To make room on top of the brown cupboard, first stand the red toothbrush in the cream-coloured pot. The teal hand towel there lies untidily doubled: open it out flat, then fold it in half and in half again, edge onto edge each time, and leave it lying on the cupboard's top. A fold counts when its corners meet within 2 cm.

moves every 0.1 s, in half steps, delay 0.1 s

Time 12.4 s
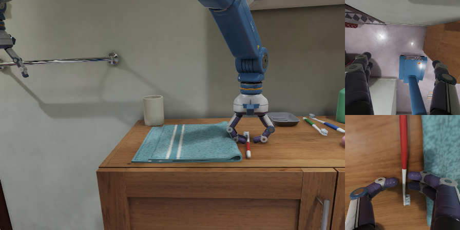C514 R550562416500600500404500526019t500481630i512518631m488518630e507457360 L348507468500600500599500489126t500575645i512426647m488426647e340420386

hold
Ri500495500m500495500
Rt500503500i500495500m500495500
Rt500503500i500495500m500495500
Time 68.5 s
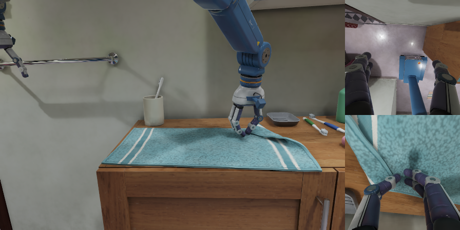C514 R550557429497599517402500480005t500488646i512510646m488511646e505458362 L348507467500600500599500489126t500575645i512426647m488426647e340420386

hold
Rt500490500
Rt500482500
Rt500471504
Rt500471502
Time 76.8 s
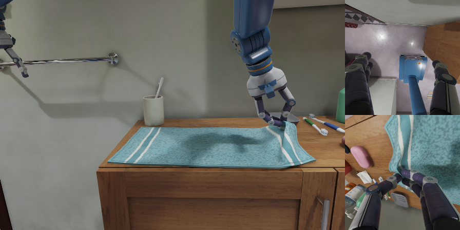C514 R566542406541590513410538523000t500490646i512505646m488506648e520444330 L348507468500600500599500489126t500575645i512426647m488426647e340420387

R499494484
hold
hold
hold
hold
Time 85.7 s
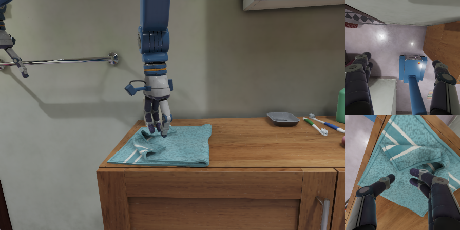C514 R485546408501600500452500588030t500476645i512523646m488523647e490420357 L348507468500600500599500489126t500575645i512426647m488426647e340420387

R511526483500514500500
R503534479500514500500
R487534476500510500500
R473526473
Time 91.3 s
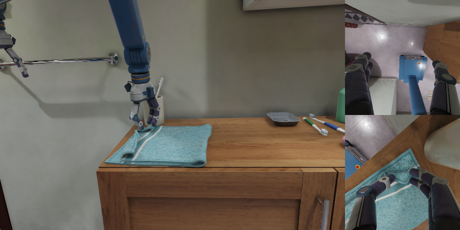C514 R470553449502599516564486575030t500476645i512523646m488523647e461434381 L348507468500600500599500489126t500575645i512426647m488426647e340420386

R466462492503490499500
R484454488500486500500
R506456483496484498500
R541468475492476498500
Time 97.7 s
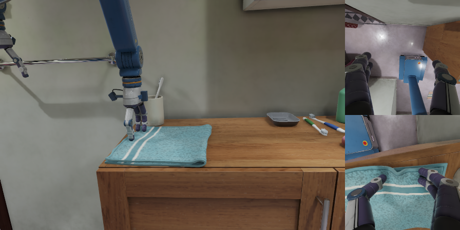C514 R464557438500600501523499597067t500457646i512542646m488542647e458434382 L348507468500600500599500489126t500575645i512426647m488426647e340420386

R501500503t500489499i500512499m500512499
R503500504t500491499i500510499m500509499
R503500504t500494500m500506500
R501500503
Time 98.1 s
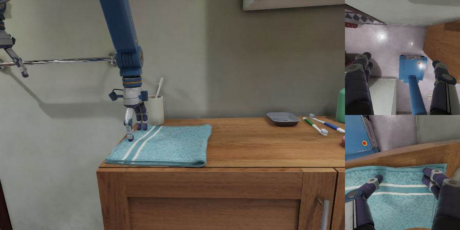C514 R465557439500600501523499597089t500447645i512553646m488552646e458435382 L348507468500600500599500489126t500575645i512426647m488426647e340420386

Ri500502500
R500500500t500500501m500501500
R501500498t500507501i500498501m500498501
Rt500513501i500493501m500492501
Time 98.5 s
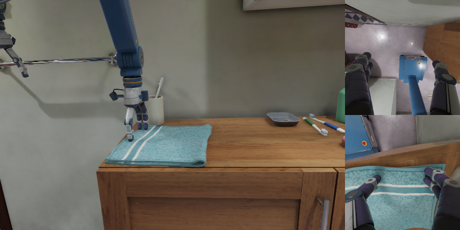C514 R465557440500600501523499597092t500444645i512554646m488554646e458435382 L348507467500600500599500489126t500575645i512426647m488426647e340420386

Rt500520499i500487500m500487500
Rt500526497i500481499m500481499
Ri500484499m500484499
Rt500510499i500491500m500491500
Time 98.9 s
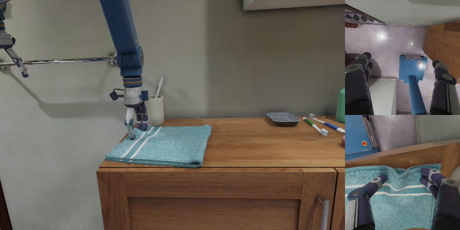C514 R465557440500600501522499597056t500467644i512540646m488540646e458435382 L348507467500600500599500489126t500575645i512426647m488426647e340420386

Rt500509499i500489499m500488499
Rt500505500m500491499
Rt500504500
Ri500496500m500496500
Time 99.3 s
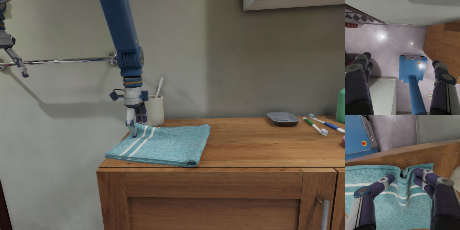C514 R465557440500600501522499597037t500476644i512530646m488530646e458435382 L348507468500600500599500489126t500575645i512426647m488426647e340420386

hold
Rt500485501i500511501m500510501
Rt500470502i500522502m500522502
Ri500522501m500522501
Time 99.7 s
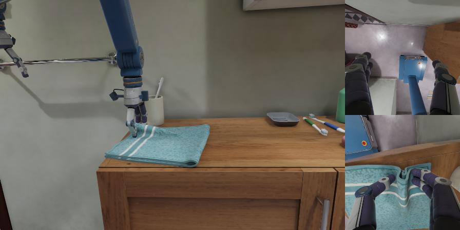C514 R465557440500600501522499597036t500475644i512528646m488528646e458435382 L348507468500600500599500489126t500575645i512426647m488426647e340420386

Ri500520500m500519500
hold
hold
hold
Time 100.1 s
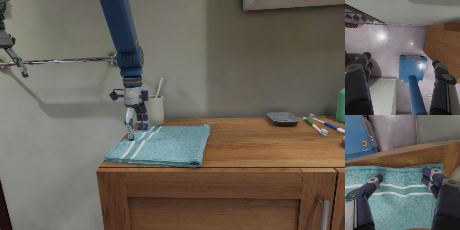C514 R465557440500600501522499597087t500448646i512552647m488552647e458435382 L348507467500600500599500489126t500575645i512426647m488426647e340420386

hold
hold
hold
R502488496
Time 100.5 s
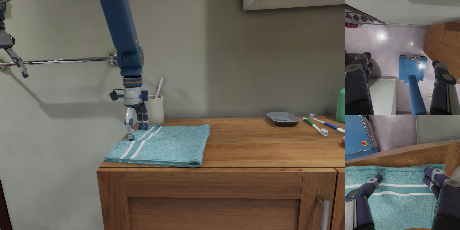C514 R465557440500600501522499597088t500448646i512553647m488553647e458435382 L348507467500600500599500489126t500575645i512426647m488426647e340420386

R502476496
R500466496
R499462497m500501500
R500474496
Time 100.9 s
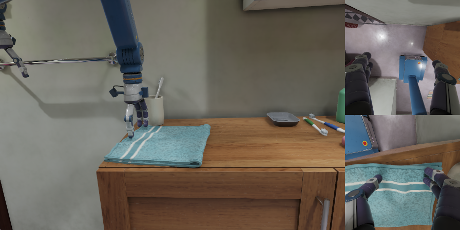C514 R465553440500600501522499597089t500447646i512554647m488553647e458432381 L348507468500600500599500489126t500575645i512426647m488426647e340420386

hold
hold
R501498498
hold
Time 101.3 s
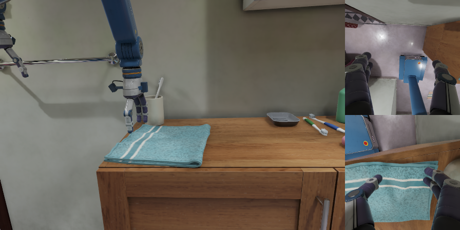C514 R465550440500600501522499597090t500447646i512554647m488554647e458430380 L348507468500600500599500489126t500575645i512426647m488426647e340420386

hold
R521492497t500501500i500497500m500498500
R547486500500498500500t500511500i500488500m500488500
R576480508500496500500i500488500
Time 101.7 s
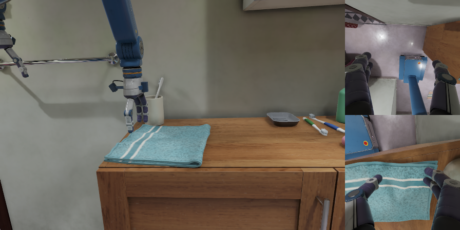C514 R466549440500600501522499597090t500447646i512554646m488554647e459430380 L348507468500600500599500489126t500575645i512426647m488426647e340420386

R595480515498496499500i500488500m500488500
R600486524498496499500t500504500i500488500m500488500
R592494529499496497500t500503500i500488500m500488500
R574498527t500504500i500488500m500488500
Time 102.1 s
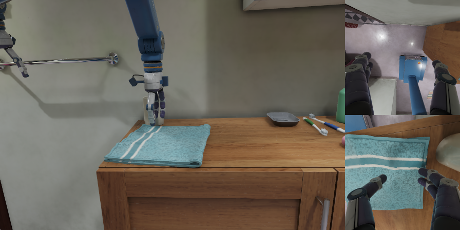C514 R483546444499600500520500598065t500457646i512540647m488540647e470434378 L348507467500600500599500489126t500575645i512426647m488426647e340420386

R549500519501498498500t500511500i500495500m500495500
R525498508t500511500i500495500m500495500
Rt500503499
Rt500511497i500487498m500487498
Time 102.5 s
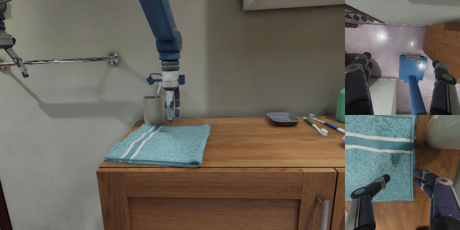C514 R495547449499600500518500598047t500466646i512530647m488530647e475442380 L348507468500600500599500489126t500575645i512426647m488426647e340420386

Rt500505499i500497499m500497499
R501500494t500504500i500499500m500498500
R501516494501502498500t500501500i500500501m500500501
R501532494502502496500t500507499i500494499m500494499
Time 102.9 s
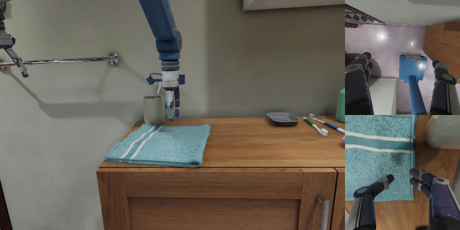C514 R494547449500600500518500598034t500473645i512524646m488524646e475442380 L348507468500600500599500489126t500575645i512426647m488426647e340420386

R501536494t500501500i500499500m500499500
R502532492t500500501i500502500m500502500
R502524492i500504501
R500520491
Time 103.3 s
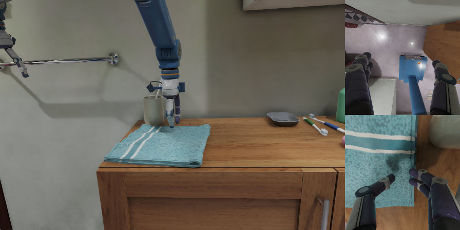C514 R495554450501600501518499598030t500475645i512522646m488522646e475446381 L348507468500600500599500489126t500575645i512426647m488426647e340420386

hold
R502502492
hold
Rt500499500i500501500
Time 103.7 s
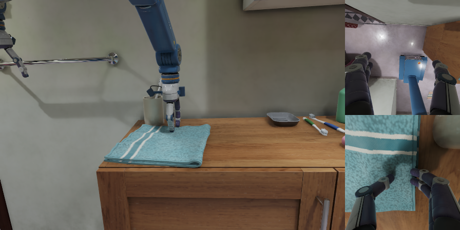C514 R495556449501600501518499598033t500474645i512524646m488524646e474448382 L348507467500600500599500489126t500575645i512426647m488426647e340420386

Rt500504500i500496500m500496500
R501500494
Rt500504500i500496500m500496500
Rt500505500i500495500m500496500
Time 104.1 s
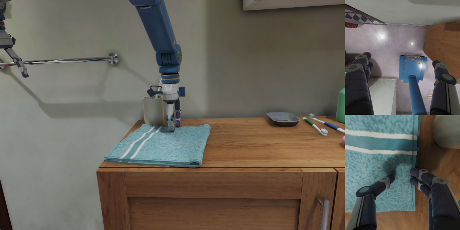C514 R495557449501600501518499598027t500477645i512522646m488522646e474448382 L348507467500600500599500489126t500575645i512426647m488426647e340420386

R502500492m500496500
Rt500505500i500496500m500496500
Rt500505500i500495500m500496500
Rt500505500m500496500
